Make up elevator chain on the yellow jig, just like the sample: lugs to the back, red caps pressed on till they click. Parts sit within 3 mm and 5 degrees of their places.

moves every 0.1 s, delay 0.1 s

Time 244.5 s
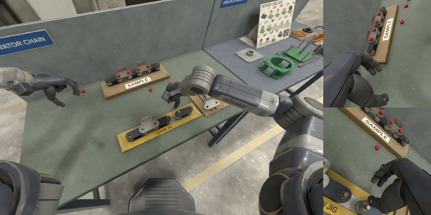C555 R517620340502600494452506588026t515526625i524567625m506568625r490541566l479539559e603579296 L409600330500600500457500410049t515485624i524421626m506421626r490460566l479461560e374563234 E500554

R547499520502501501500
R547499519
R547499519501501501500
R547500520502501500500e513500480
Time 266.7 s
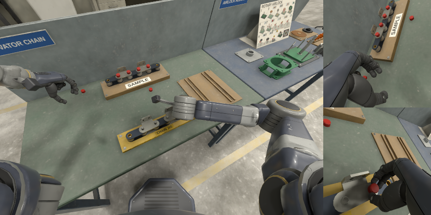C555 R523631335498600504533497594017t516532624i524565625m506562625r490543556l478542551e593587300 L407600334500600500469499405038t515480624i524427626m506427625r490460566l479461560e374561237 E500554

R501492499501500500500t500490500i500508500m500510500r500499502l500499501 L490501518501482500500t500502501i500499500m500499501r500500501e500486514
R502483499i499505500r500498506l501498505 L491502518501482500500r500500501e501489518
R504474499t499494500r500498504l500498504 L491502518500481501500m500498500
R507467499500498500500r500498506l501499506e506484502 L490501519500481501500
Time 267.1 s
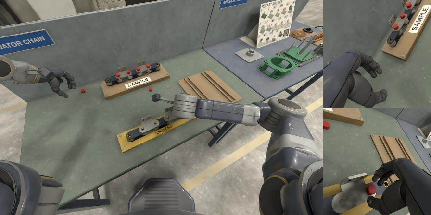C555 R523627335498600505533496594033t516523624i524572625m506571625r490542558l478541552e593585301 L403601342501600500496500400035t515478624i524428625m506428626r490460566l478460560e374556243 E500554

R514463499500495500500r500499505e515480496 L491501518501482500500
R522463498500493500500r500499505l501500504e522481489 L491501518501482500500
R531468496499491500500r500500502l500500502e533486478 L491501518500481501500
R539473496499488500500r500500501e539489465 L492501518500481501500
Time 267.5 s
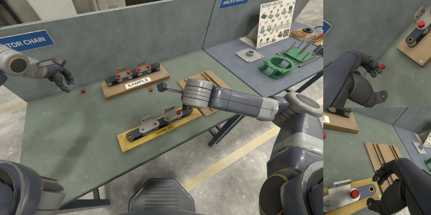C555 R529612334498600505527496596036t515521624i523572625m506573625r490540565l479540558e599578299 L398603351501600500524500403037t515479625i524427625m506427625r490460566l478460560e375553251 E500554

R545480497499486500500 L492502518500481500500
R548487496499485500500 L491502518500482500500
R550492496499484499500 L490503518500482501500
R551495496500483499500e526507435 L490504518500481501500
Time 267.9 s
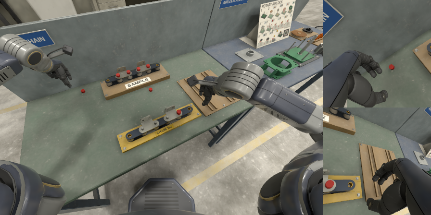C555 R547603333498600502507498600037t515521624i523572625m506573625r490540566l478539559e617577279 L394604359501600499551499414037t515479625i524427625m506427625r490460566l478460560e377551263 E500554

R551497496500484499500e517507440 L490505518501481501500
R551497496499484499500 L490506518501482501500
R551497496499484499500 L490509518500482500500
R550497496500484499500 L490512519500482500500
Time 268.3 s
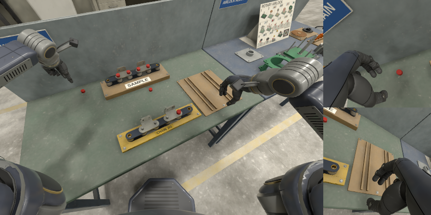C555 R572601332499600501479499598037t515521624i523572625m506573625r490540566l478539559e625582249 L388606369500600500575500434037t515479625i524427625m506427625r490460566l478460560e383552278 E500554

R545497496500485499500 L490515519500482500500e518507530
R538497496499487499500 L490518518500482501500e520509529
R527498497499491499500 L491523516500483501500e521512527
R517499498500494499500 L492528514501485500500
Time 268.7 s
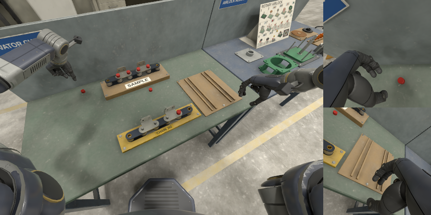C555 R589600331499600500461500592037t515521624i523572625m506573625r490540566l478539559e625583242 L384613377500600499589499454037t515479625i524427625m506427625r490460566l478460560e389555287 E500554

R509499499 L494532510501489500500
L496534506500493501500
L498528503500496501500
L499519500
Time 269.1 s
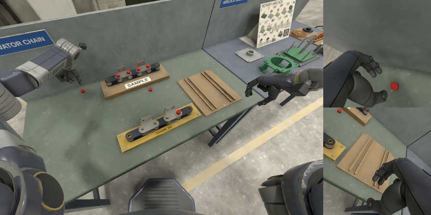C555 R594600330500600500456500590037t515521624i523572625m506573625r490540566l478539559e625583241 L382627382501600499596499471037t515479625i524427625m506427625r490460566l478460560e397563296 E500554

L500508499
L500502498
L500499499
hold
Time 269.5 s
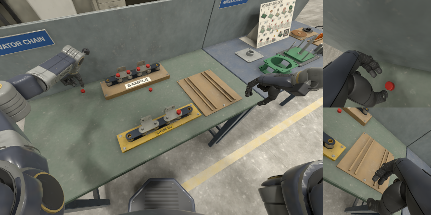C555 R594600330500600500456500590037t515521624i523572625m506573625r490540566l478539559e625583241 L382632382500600500596500472037t515479625i524427625m506427625r490460566l478460560e398566297 E500554

hold
hold
R499499499
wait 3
L499506499
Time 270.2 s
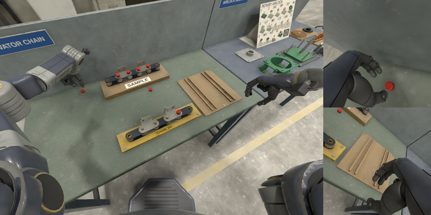C555 R593599330500600500457500590037t515521624i523572625m506573625r490540566l478539559e625583241 L382632382500600500596500472037t515479625i524427625m506427625r490460566l478460560e398566297 E500554

L499512499e504504503
L499519498
L499522498501500500500
L500519499
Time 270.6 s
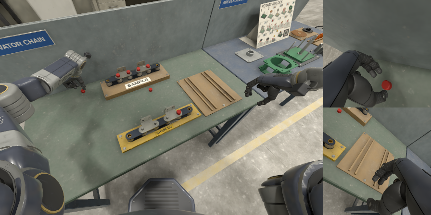C555 R593600330500600500457500590037t515521624i523572625m506573625r490540566l478539559e625583241 L381639382500600500596500472037t515479625i524427625m506427625r490460566l478460560e399568297 E500554

L500512499
L500506499
hold
hold
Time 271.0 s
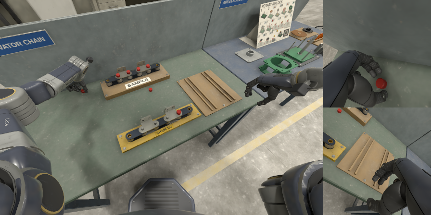C555 R593600330500600500457500590037t515521624i523572625m506573625r490540566l478539559e625583241 L381643382500600500596500472037t515479625i524427625m506427625r490460566l478460560e400572297 E500554

hold
Lt500494500i500505500m500505500
hold
Lt500494500i500505500m500505500
Lt500495500i500505500m500505500
Lt500495500i500505500m500505500
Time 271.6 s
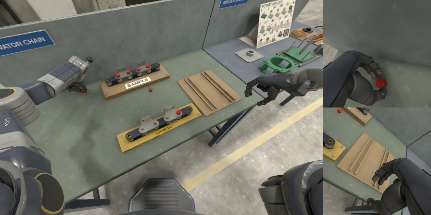C555 R593600330500600500457500590037t515521624i523572625m506573625r490540566l478539559e625583241 L381643382500600500596500472026t515473625i524432625m506432625r490460566l478460560e400572297 E500554

Lt500495500i500505500m500505500
Lt500495500i500505500m500505500
Lt500499500i500501500m500501500
Lt500490497i499504498m500504498r500500499l500500499
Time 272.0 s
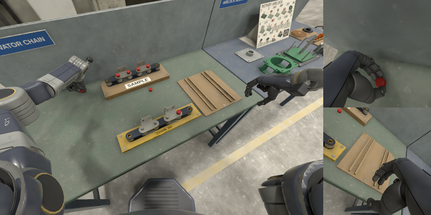C555 R593600330500600500457500590037t515521624i523572625m506573625r490540566l478539559e625583241 L381643382500600500596500472018t515469625i524437626m506437626r490460566l478460560e400572297 E500554

Lt501482493i498508497m500507496r500500497l500500497
Lt502476491i498511496m499510495l501500497
Lt502478492r500500497
Li498511496m500510496r500500497l501499498
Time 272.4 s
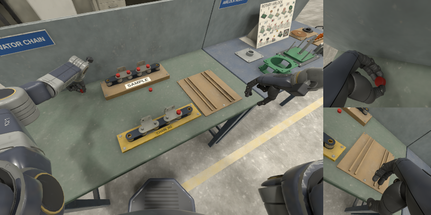C555 R593600330500600500457500590037t515521624i523572625m506573625r490540566l478539559e625583241 L381643382500600500596500472014t515466624i524438625m506438625r490460563l479460557e400572297 E500554

Lm500510496l501500498
Lr500500497l500500498
Li499511497r500500497l500500498
hold
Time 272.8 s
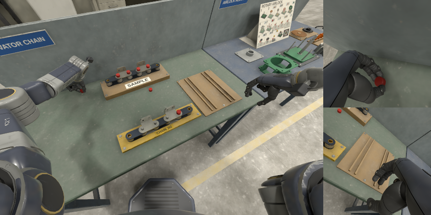C555 R593600330500600500457500590037t515521624i523572625m506573625r490540566l478539559e625583241 L381643382500600500596500472014t515467624i523438625m506438625r490460561l479460555e400572297 E500554

L500495499r500499497l500499498
L500489499
L500480498
L500469498r499499499l500499498e495483498
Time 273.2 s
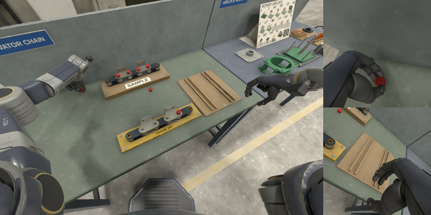C555 R593600330500600500457500590037t515521624i523572625m506573625r490540566l478539559e625583241 L381641382500600500596500472014t515467624i524438625m506438625r490459557l478459553e399571297 E500554

L504463497500502499500e493479497
L509463495500504499500e491479493
L515467492500507500500r500498499
L521474490499511500500
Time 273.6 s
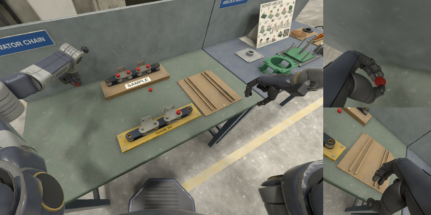C555 R593600330500600500457500590037t515521624i523572625m506573625r490540566l478539559e625583241 L383627381501600501595500469014t515467624i524438625m506438625r490459556l478458551e395563295 E500554

L528482487499514499500
L535488484500516499500e488490485
L538494483500518499500e490491487
L539498482499519499500
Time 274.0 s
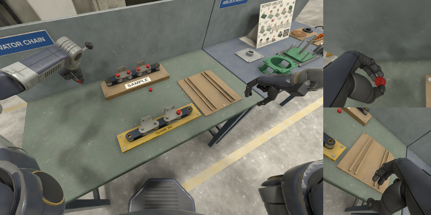C555 R593600330500600500457500590037t515521624i523572625m506573625r490540566l478539559e625583241 L395618376501600500587500451014t515467624i524438625m506438625r490457556l478458551e390557288 E500554

L539499482499519499500
L539499483499519499500
L539500483499519499500e496498494
L539500482499518499500e498497497
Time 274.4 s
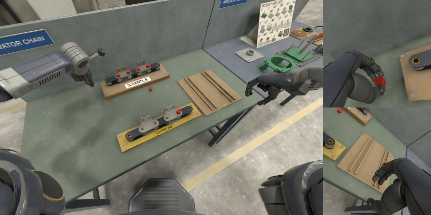C555 R593599330500600500457500590037t515521624i523572625m506573625r490540566l478539559e625583242 L413617369501600499569498428014t515467624i524438625m506438625r490457556l478458551e387555284 E500554

L539500482499518499500e498498497
Re501497500 L539500482499519499500e498500500
L539500482499519499500e501500501
L539499483500519499500
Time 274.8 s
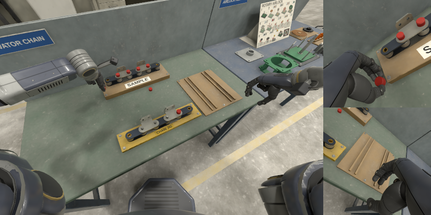C555 R593599331500600500457500590037t515521624i523572625m506573625r490540566l478539559e625582241 L430617361501600497546497411014t515467624i524438625m506438625r490457556l478458551e386554283 E500554

L539500482499519500500
L539499482499519500500
L539500482499518499500e505500508
L539499483500518499500e507497510
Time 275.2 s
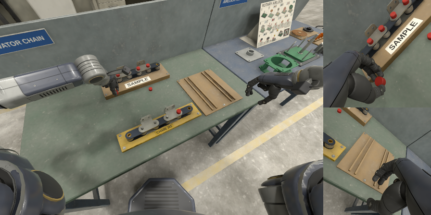C555 R593598331500600500457500590037t515521624i523572625m506573625r490540566l478539559e625582242 L447617354500600496518496402014t515467624i524438625m506438625r490457556l478458551e387554284 E500554

L539499482500519500500
L538500482499519500500
L539500482499519499500
L539500482499519500500e513500515
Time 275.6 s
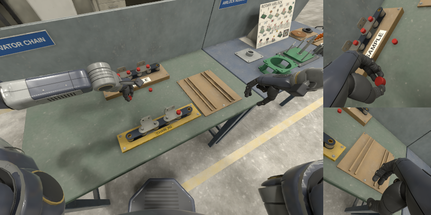C555 R593600331500600500456500590037t515521624i523572625m506573625r490540566l478539559e625583241 L464618346499600495490495401014t515467624i524438625m506438625r490457556l478458551e390556289 E500554

L539499482499518500500e516498517
L539499482499518500500e516500517
L539499482500519499500e517501516
L539500483500519500500e521502518
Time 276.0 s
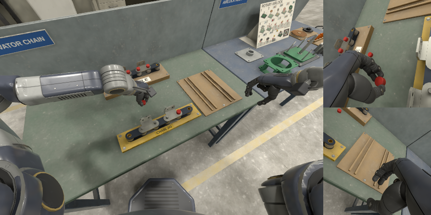C555 R593599331500600500457500590037t515521624i523572625m506573625r490540566l478539559e625582241 L482618338497600494463494407014t515467624i524438625m506438625r490457556l478458551e397555296 E500554

L538502483499518500500e522503518
R499499499 L537504483499518500500e522505517
L532508484500516500500e522507515
L525512487500512500500i498512496m500509497e518509511
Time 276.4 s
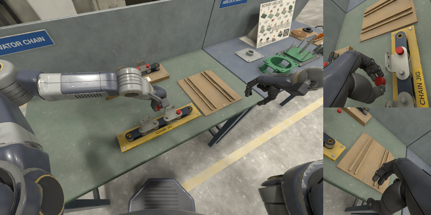C555 R593600331500600500457500590037t515521624i523572625m506573625r490540566l478539559e625582241 L499619331495600494438493422014t515467624i524438625m506438625r490457556l478458551e406556304 E500554

L516514491500508500500e513509508
L509514495500505499500
L503510498
hold
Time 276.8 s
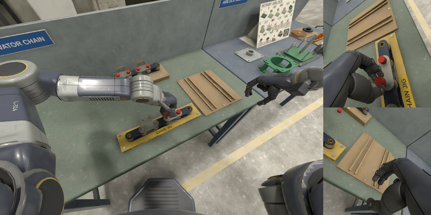C555 R593599330500600500457500590037t515521624i523572625m506573625r490540566l478539559e625582241 L507624328494600495428493431013t515467624i524438625m506438625r490457556l478458551e412560308 E500554

hold
L499500499
hold
hold
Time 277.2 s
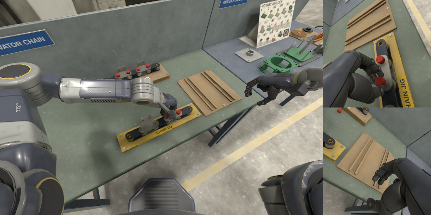C555 R593600330500600500457500590037t515521624i523572625m506573625r490540566l478539559e625582241 L508626328495600495428493431013t515467624i524439625m506438625r490457556l478458551e413561308 E500554

L499499499501500500500
L499500498502500499500
L499500498503500499500
L498502498
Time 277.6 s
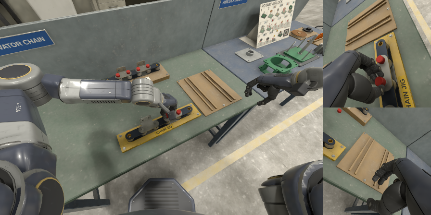C555 R593600330500600500457500590037t515521624i523572625m506573625r490540566l478539559e625582241 L508626327495600496428494431013t515467624i524439625m506438625r490457556l478458551e412561308 E500554

L498505499
L499507499
L499508499
L499507499
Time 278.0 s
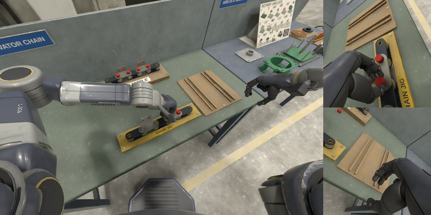C555 R593600330500600500457500590037t515521624i523572625m506573625r490540566l478539559e625582241 L507628327496600498428496431013t515467624i524439625m506438625r490457556l478458551e412563308 E500554

L499507499
L499507499
L499509499
L499509499
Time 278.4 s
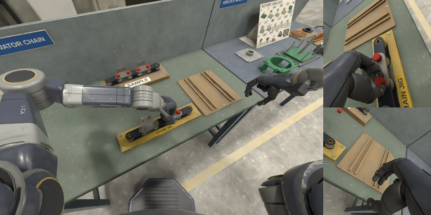C555 R593600331500600500457500590037t515521624i523572625m506573625r490540566l478539559e625582242 L508631328496600498428496431013t515467624i524439625m506438625r490457556l478458551e412565308 E500554

hold
L499507498i498508497m500509496e502500501
L499503498e501497501
L498501498
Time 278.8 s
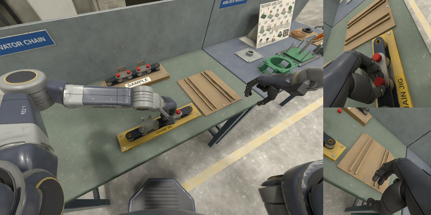C555 R593600331500600500457500590037t515521624i523572625m506573625r490540566l478539559e625582242 L508631328496600499428497431013t515467624i524440624m506439624r490457556l478458551e412565308 E500554

L499499499
L499498498
L499498498
hold
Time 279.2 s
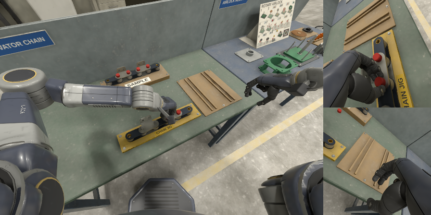C555 R593600330500600500457500590037t515521624i523572625m506573625r490540566l478539559e625582241 L507630327496600498428495431014t515467624i524439625m506438625r490457556l478458551e412564307 E500554

hold
Lt501489497i499505499m500505498
Lt500501500i500501500m500501500
Lt500502500i500499500m500499500
Lt500503500i500498500m500498500
Lt500503500i500496500m500496500
